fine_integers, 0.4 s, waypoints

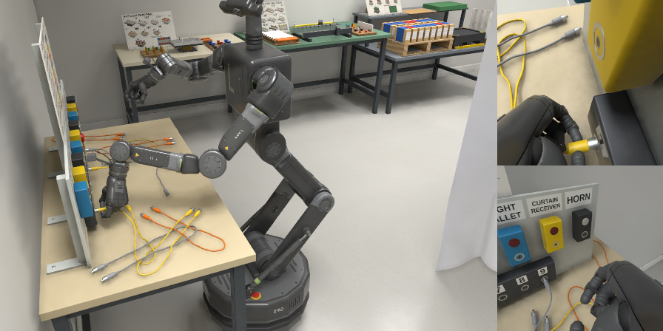R 428 -305 236, 43 36 -83, 64 -77 0, 12, tips 17 28 106, 17 66 108, 6 44 74, -10 40 66, -21 39 60. L 634 172 45, 52 -30 -80, 9 -91 40, 1, tips 14 -35 105, 19 -57 108, 6 -46 63, -10 -43 56, -22 -42 51. Base. Camera 607 1485 880, -32 -82 -48, -93 37 -2
42806,-30453,23603,-26551,-9565,-8179,1224,1726,2776,10621,1731,6604,10795,650,4395,7362,-997,4005,6603,-2110,3899,5963,63433,17210,4454,26555,2728,7182,136,1358,-3515,10523,1863,-5747,10781,640,-4556,6273,-998,-4342,5580,-2188,-4183,5055,0,0,0

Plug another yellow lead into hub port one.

42924,-30400,23565,-26587,-9525,-8131,1246,1683,2824,10609,1721,6583,10793,648,4411,7330,-1002,4009,6547,-2085,3889,5972,63174,17098,4482,26535,2713,7056,0,1973,-5167,9665,2158,-4087,9775,645,-4473,6245,-1031,-4382,5514,-2147,-4180,5052,-15,3,2
